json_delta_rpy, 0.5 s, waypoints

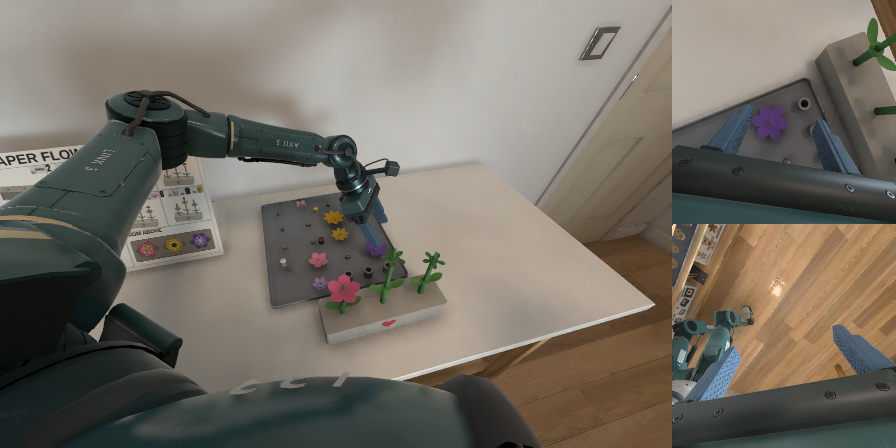R 230 -542 1149, 0 0 -100, 0 -100 0, 110. L 536 135 920, 5 -50 -87, -99 -11 1, 71. Base. Head 26 44. Camera 103 36 1357, 65 31 -70, 44 -90 0

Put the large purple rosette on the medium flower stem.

{"right": {"position": {"x": -0.2, "y": 0.1, "z": 0.1}}, "left": {"position": {"x": 13.1, "y": 0.7, "z": -52.5}, "rotation": {"roll": 0.0, "pitch": -0.6, "yaw": 4.8}}, "base": {"forward": 0.1, "left": -0.2, "turn_left": 0.0}, "head": {"pan": -0.1, "tilt": 0.0}}
